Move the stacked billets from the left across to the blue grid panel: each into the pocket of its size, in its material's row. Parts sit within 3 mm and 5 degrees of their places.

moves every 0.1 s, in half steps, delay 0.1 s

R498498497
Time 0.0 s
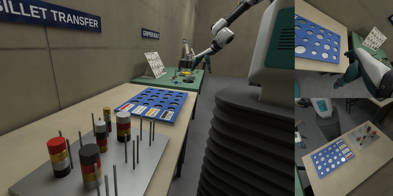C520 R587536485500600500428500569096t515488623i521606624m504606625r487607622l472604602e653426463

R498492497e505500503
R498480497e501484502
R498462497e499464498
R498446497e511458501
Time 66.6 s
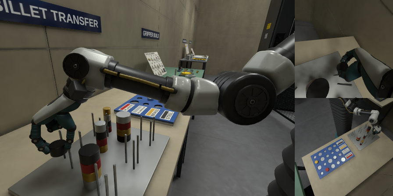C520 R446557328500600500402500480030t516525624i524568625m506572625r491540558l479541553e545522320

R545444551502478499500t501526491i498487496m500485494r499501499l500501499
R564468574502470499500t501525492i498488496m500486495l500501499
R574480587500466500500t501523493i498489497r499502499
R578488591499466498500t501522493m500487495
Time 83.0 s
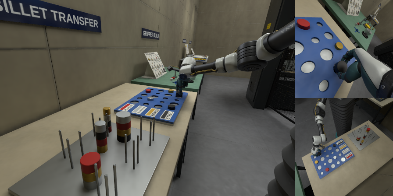C520 R558575489500600500505500600038t514520624i524573625m506572625r489543555l478542551e602509397

R503502495
R501504494
R501504494
R502506493
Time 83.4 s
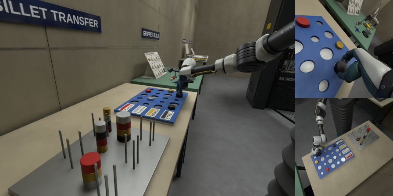C520 R558577489500600500506500600038t514519624i524572625m506572625r489543555l478542551e600510396

R503506495t504532490
hold
R502494496
Rt503533489i498483495m500485495
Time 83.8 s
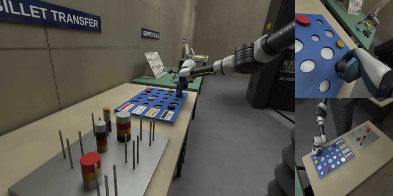C520 R558579489500600500505500600038t515520624i524572625m506572625r489543555l478542551e599510396

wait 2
Rt501517497i498491499m500492498
Rt500500501i499500500m500499500
Rt500498500i500502500m500502500
Rt500496500i500504500m500504500
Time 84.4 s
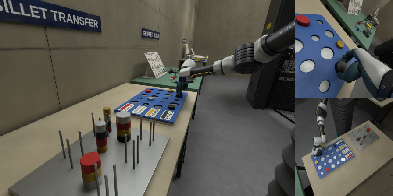C520 R558579489500600500505500600041t515517625i524574626m506573626r489543555l478542551e599511396

R502494493t500491499i500510500m500510500r500499502l500499501
R501490494m500510500r501496503l501497503
R502472496t500496500i500505500m500506500r500499505l500499504
R498452491m500501500r500499504l501499503
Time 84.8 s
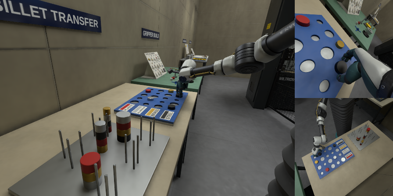C520 R558577489500600500506500600058t514510624i524583626m506583626r490540559l478540553e600510396

R481444469500498500500t501502500r500500507l501499506
R460450443500496500500i499499500
R442460421500494500500
R432468411500492500500
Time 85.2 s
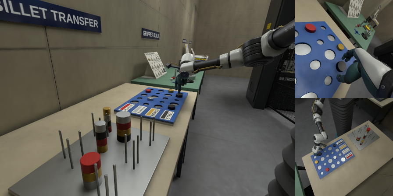C520 R551569480500600501503499600056t515512624i524582626m506582626r490540565l479539559e610503400

R425474406497490500500r500500501
R426478403497488500500
R427480405498488501500
R428478404500486500500
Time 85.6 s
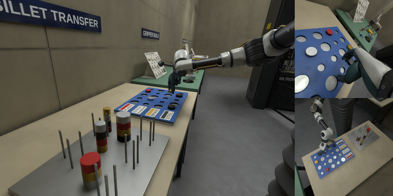C520 R537564462500600500496500600055t515512624i523582626m506582626r490540566l479539559e610506399

R430478405500486500500
R431480404500484500500
R431482404498482501500
R431482404497482500500
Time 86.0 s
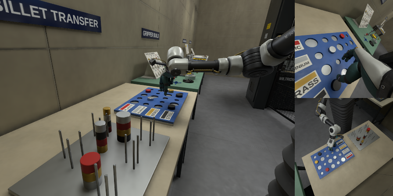C520 R523561444500600501485499599055t515512624i523582626m506582626r490540566l479539559e604517392

R433480403499480498500
R434480401500480500500
R434480401500478500500
R436480400500478500500
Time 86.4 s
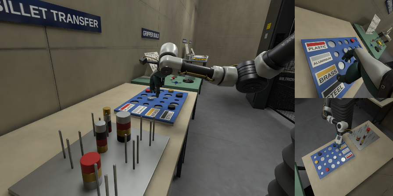C520 R509557425500600500472500596055t515512624i523582626m506582626r490540566l479539559e592528379

R436480400500476500500
R439482401500474500500
R439482401500472500500
R439480398500472500500
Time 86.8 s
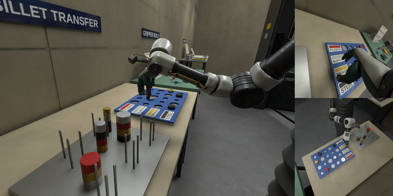C520 R496554406500600500456500590055t515512624i523582626m506582626r490540566l479539559e580535364

R440480399500472500500
R442480398500470500500
R443482397498468501500
R443484397498468501500
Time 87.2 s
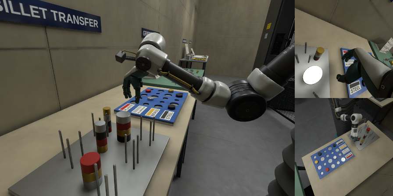C520 R484551386500600500438500579055t515512624i523582626m506582626r490540566l479539559e569537347

R445488396500466500500
R444490394500464500500
R447494394500464500500
R449500397498464501500
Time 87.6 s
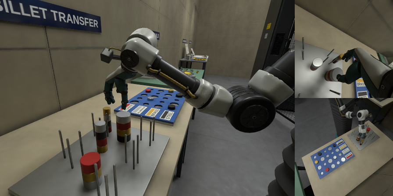C520 R473549366501600500421500562055t515512624i523582626m506582626r490540566l479539559e561536331

R459510413498468501500
R469518435498476501500
R484520464
R496516485501496502500
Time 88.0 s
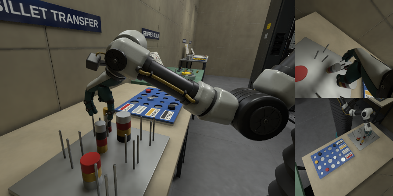C520 R465553352501600500412501548055t515512624i523582626m506582626r490540566l479539559e558534323

R503510498
R503504498
hold
hold
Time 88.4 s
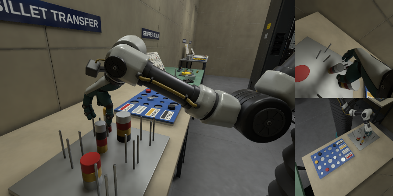C520 R465555352500600500412500547055t515512624i523582626m506582626r490540566l479539559e559535322

hold
R502498499
hold
R502504499t500512500i500488500m500488500
R502518499
R502526499t500512500i500488499m500487499
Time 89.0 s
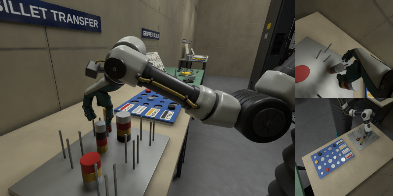C520 R465556352500600500412500548039t515519624i523573626m506574626r490540566l479539559e560535323

R502522499t500509500i500493499
R502510499t500502500i500495500m500494500
R502504499t500504499i500498500m500497499
Rt502522493i499490497m500489496r500500498l500501498
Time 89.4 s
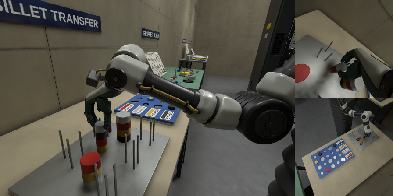C520 R465560352500600500412500547029t515524625i524568626m506567626r490540566l479539559e561536323

Rt504538484i498483494m500483492r500500497l501500497
Rt504540482i498480493m499481491
Rt504541481i497478492m499479490r500500497l501501497
Rt504539482m499479491r500500497l501500497
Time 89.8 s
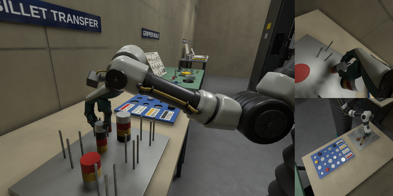C520 R465560352500600500412500548025t515527624i524567625m505567625r490540563l479539556e561536323

Rt504537484i497480493m500480492
R503484500t504533487i497482494m500483493r500500497l500500498
R504464505t503528490i498485496m500485495l500500498
R509440524t502524492i498488496m500487495r500501497
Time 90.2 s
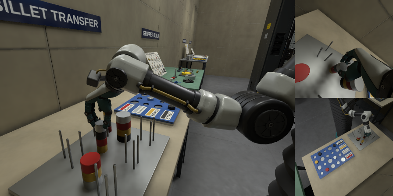C520 R466559353500600500412500548025t515527624i524567625m505567625r490540560l479539554e561536323

R519428549t501520494i498489497m501489496l500501498
R531438578t501517495i498490497m501490496
R538460595t501516496i498492498m500491497r499501498
R541484606l500501499
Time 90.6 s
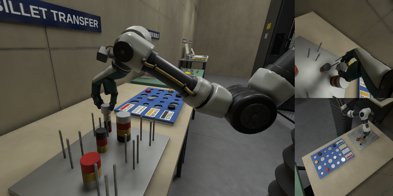C520 R470547366500600500412500548026t515525624i524567625m506567625r490541557l479540551e560535336

R542498610t502522493i498489497m500489496r499501499
R540508608t502527491i498487496m500487495r500502499l500501500
R541518606t503528490i498486496m500486494
R539526604t503530489i498485495m499485494
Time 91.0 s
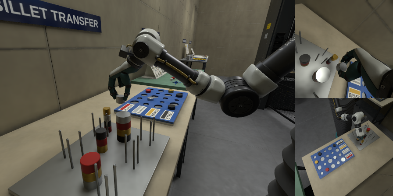C520 R478549388500600500412500547026t515526624i523567625m506567625r490543556l478541551e570534357

R539530604500500500500
R539530604
R541530606t503528490
R541530606t502527491i499486496m500486495
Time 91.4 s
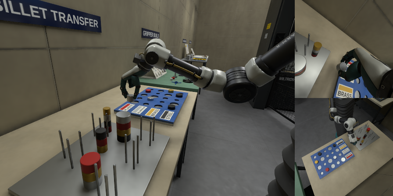C520 R486556409500600500412500547025t516526624i523567625m505566625r490543556l478542551e581529374

R541528606
R541528606t502525492i499487496m501488495
R539528604t502523493i498488497
R538532603t501521494i498489497m500489496
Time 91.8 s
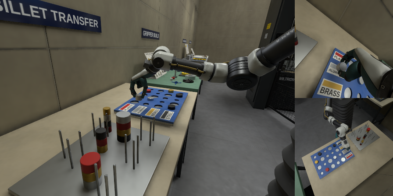C520 R494563431500600500412500547026t516526624i524566625m506567625r490543556l478542551e588521385

R538534603t501520494i498490497m500490496
R534538591t501519494i498491497
R528540570
R518534542t502522493i498489497m499489496
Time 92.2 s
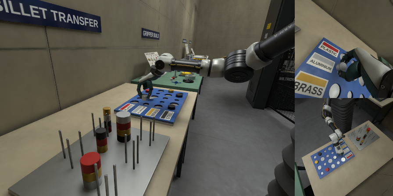C520 R501571449500600500412500547026t515525624i524566625m507567625r490543556l478542551e585517389

R508524517t502527491i498487496m499487495
R503514500t503530489i498485495m499485494
R502506496t503530489
R502500496
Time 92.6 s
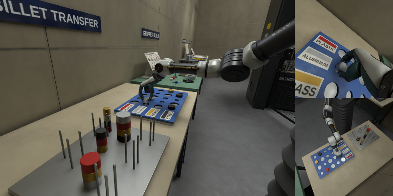C520 R502575452500600500412500547026t516526624i524566625m506566625r490543556l478542551e583517388

hold
Rt502528490i498486496m500486494
Rt502527491
Rt502526492i498487496m500487495
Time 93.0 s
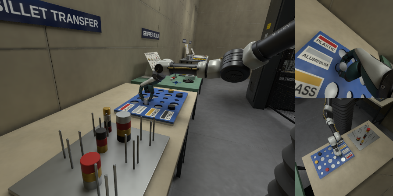C520 R502575452500600500412500547026t516526624i524566625m506566625r490543556l478542551e583517388

Rt502524492m500488495
Rt502523493i498488497
R502496499t502522494i498489497m500489496
hold
R502496499t502522494
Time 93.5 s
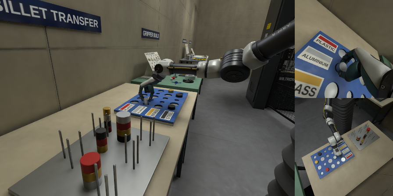C520 R501576452500600500412500547026t516525624i523566625m506566625r490543556l478542551e582517388

Rt502521494i499490497m499490496
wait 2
R502496496t502522493i498489497m500489496
R501498494t502523493
R501502494
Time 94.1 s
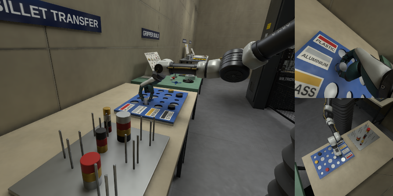C520 R501576452500600500412500547026t516525624i524566625m506566625r490543556l478542551e582517387

R502504496t502524492i498488496m500488495
R502506496
R502508496
R502508496
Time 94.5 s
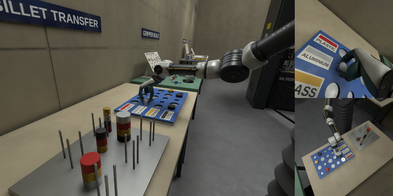C520 R501578452500600500412500547026t516526624i523566625m506566625r490543556l478542551e581517387

R503506498t502526491i499487496
Rm500487495
R502498496
hold
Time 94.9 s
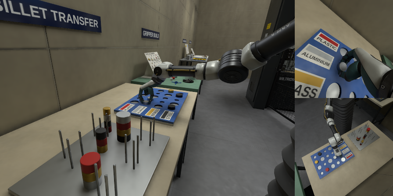C520 R501579452500600500412500547026t516526624i524566625m506566625r490543556l478542551e580517386

hold
Rt501523493i498488497m500488496
R503494498t501511497i499494498m500494498
Rt500499500i500501500m499500500
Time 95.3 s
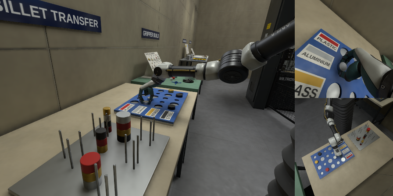C520 R501579452500600500412500547026t516526624i524566625m506566625r490543556l478542551e580517386

R503492498t500498500i500502500m500502500
R502490496t500496500i500504500m500504500
R502474496t500490500i500512500m501512500r500498502l500499501
R501456492t500489500m500512500r500499504l500499503
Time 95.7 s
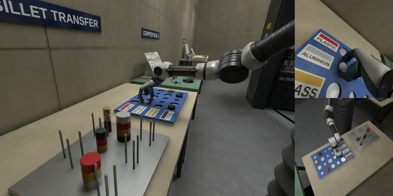C520 R501579452500600500412500547033t516522624i524570625m506570626r490543556l478542551e581517387

R493444472t500493500m500508500r500498507l501497504
R485442446502498499500l501499505
R475448420503498498500r500500504
R470454404505498496500t500501500i499500500r500500502l500500503
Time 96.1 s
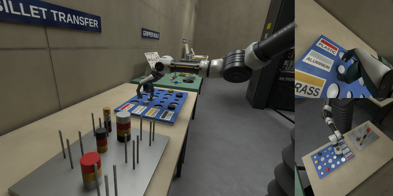C520 R500570447500600501412500547051t515514624i524580625m506580626r490541562l479539555e586517388

R465462395505498496500r500500502
R464466393505496496500l500500502
R462468395503496498500r500500502
R464468393504496499500r500499501
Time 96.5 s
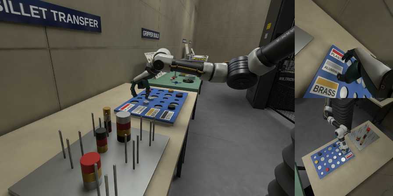C520 R492562426503600505411500545050t515514624i523580625m506580626r490541565l478539558e585525380

R466468397506498498500r500499501
R465468395505498496500
R464466393505498496500
R464466393505496496500
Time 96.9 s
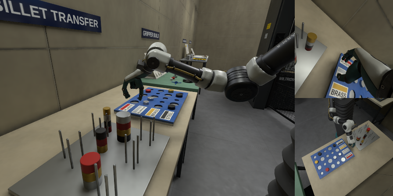C520 R485556406504600508410500544050t516514624i523580625m506580626r490540566l478539559e576532366

R465468395506496498500
R463470396
R464478393503498498500
R465488392505498496500
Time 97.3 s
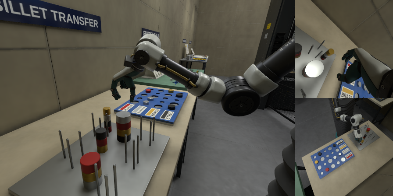C520 R477550385505599511409500542050t516514624i523580625m506580626r490540566l478539559e565535347

R465498392508496497500
R465504392506496498500
R466512397506498498500
R470522404504498499500
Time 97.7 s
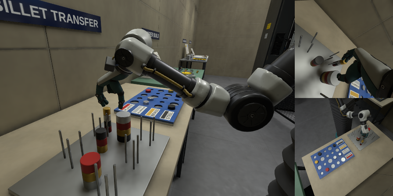C520 R470550364507599515409500540050t516514624i523580625m506580626r490540566l478539559e558534327

R478534428
R488542456502498499500
R496538482
R499524493
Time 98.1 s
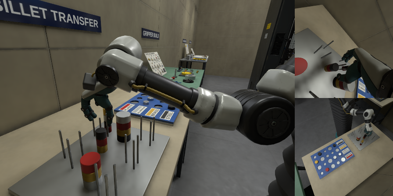C520 R465558352508598517408501539050t516514624i523580625m506580626r490540566l478539559e558533318

R502512499
hold
R503500498
hold
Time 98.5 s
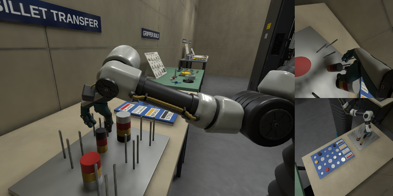C520 R465561352508598517408500539050t516514624i523580625m506580626r490540566l478539559e559534318

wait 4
R500498500
hold
hold
hold
